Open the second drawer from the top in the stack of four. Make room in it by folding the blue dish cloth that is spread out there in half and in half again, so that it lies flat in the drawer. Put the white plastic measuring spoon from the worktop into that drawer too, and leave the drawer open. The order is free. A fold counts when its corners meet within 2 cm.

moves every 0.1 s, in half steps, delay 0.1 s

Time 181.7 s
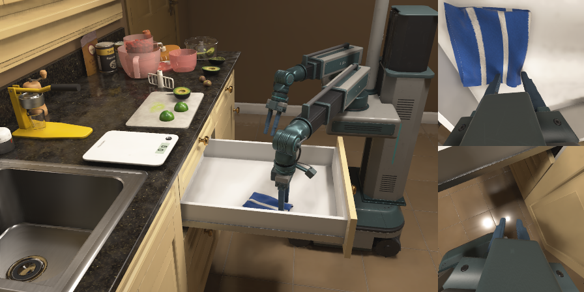C529 R550691621473591467423500563024e586635658 L548697504503600507539492592045e560635520

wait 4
L502496501
hold
hold
hold
R502500501 L502498501
R501504502 L502504501
R499508502 L501508502
L499504502
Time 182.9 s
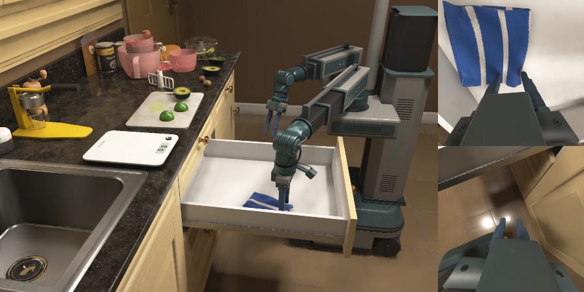C529 R550692621473591467423500563024e586635658 L549698503503600507539493592045e560635520

R500500500
hold
hold
L500500500502500501492
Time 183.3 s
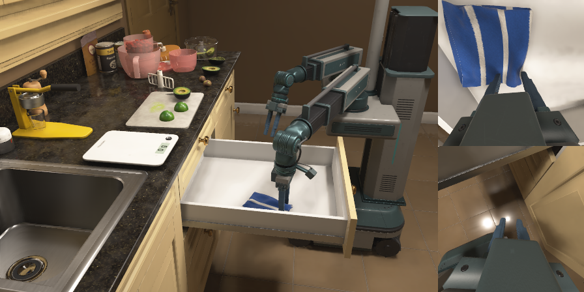C529 R550693621473591467423500563024e586636658 L548699503503600505539494592045e560636520

L499500498
hold
L499500498502500501500
L501498502498500501500
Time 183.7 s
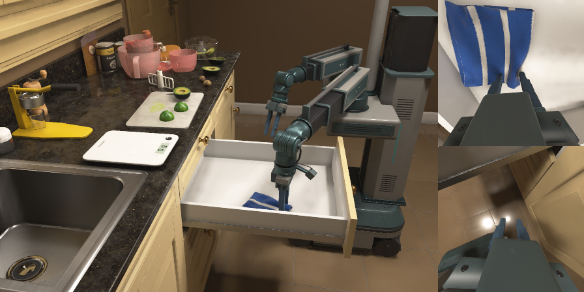C529 R550693621473591467423500563024e586636658 L548699503502600505539495592037e560636520

L501500502493500504500
L499498502490500505500
L499498502491500504500
R502498501 L501496502495500503503
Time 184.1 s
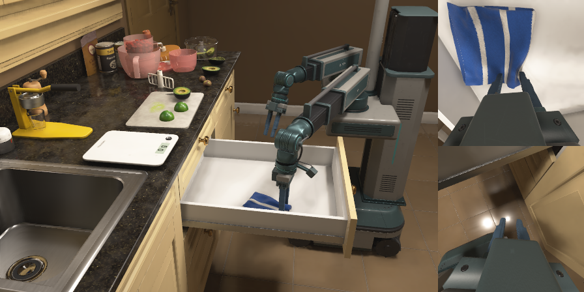C529 R550693621473591467423500563024e586636658 L548699503499600498539502592037e562636524

hold
hold
hold
hold
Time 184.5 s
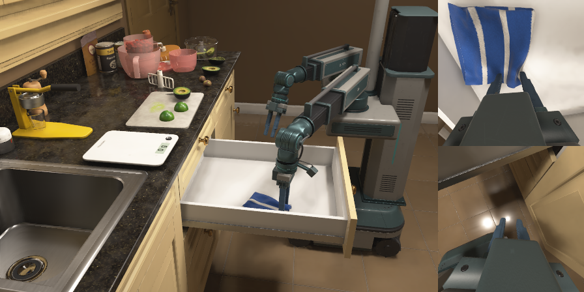C529 R550693621473591467423500563024e586636658 L548699503498600497539504592040e563636525

L500498500500500500497
hold
hold
hold
hold
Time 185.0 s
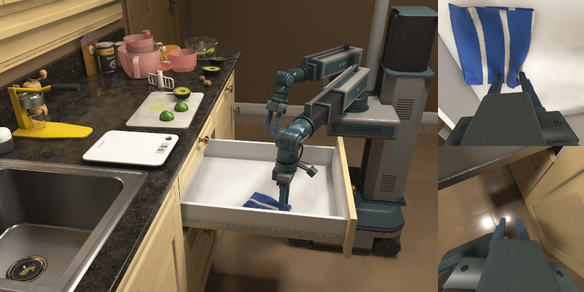C529 R550693621473591467423500563024e586636658 L548699503498600497539504592037e563636525

R499500502
L501500502
L501500502500500500503
R502500501
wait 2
L502500501500500500503
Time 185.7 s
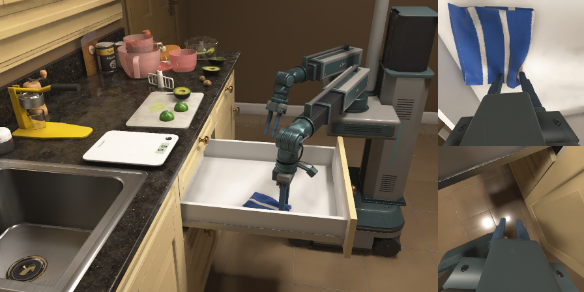C529 R550693621473591467423500563024e586636658 L548699503498600497539504592037e563636525

L502500501500500500503
L500500500498500499503
L500500500498500499503
L501500502500500500497
hold
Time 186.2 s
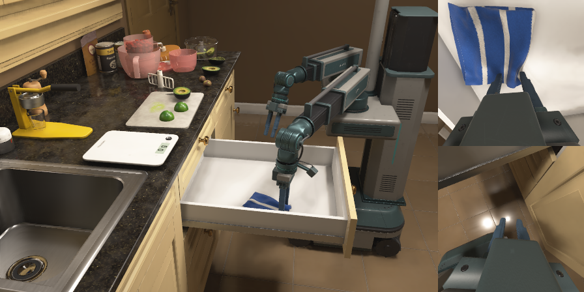C529 R550693621473591467423500563024e586637658 L548699503498600496539504592040e563637525

L502498501500500500490
L502498501500500500497
L500500500498500499509
hold
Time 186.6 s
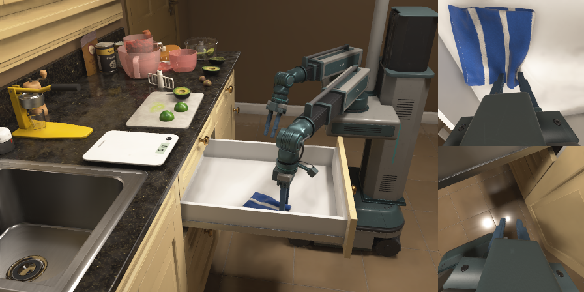C529 R550693621473591467423500563024e586637658 L548699503497600497539504592030e563637525

hold
hold
L501498502501500498505
L502498507500500500511
